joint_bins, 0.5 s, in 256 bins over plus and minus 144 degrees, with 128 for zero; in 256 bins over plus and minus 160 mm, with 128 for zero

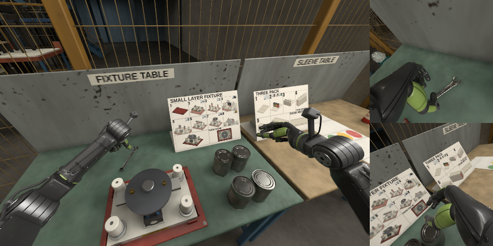R joints 14 51 4 126 41 -68 90, 514 -307 238, 55 60 -57, 74 -68 0, 23, tips 15 28 124, 24 66 126, 6 65 125, -10 41 66, -21 39 59. L joints 49 37 -43 95 20 -105 101, 569 299 90, 21 -13 -97, -37 -93 5, 19, tips 17 -23 106, 17 -71 108, 6 -44 74, -10 -40 66, -22 -39 59. Torso joints 439. Base. Camera 110 -1 583, 80 0 -60, 0 -100 0

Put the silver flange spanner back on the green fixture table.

128 128 128 128 128 128 128 60 128 128 128 128 128 128 128 128 128 128 128 128 128 128 128 119 139 138 144 135 140 129 60 128 130 128 128 125 128 128 128 128 128 128 128 128 128 128 129 128 128 128
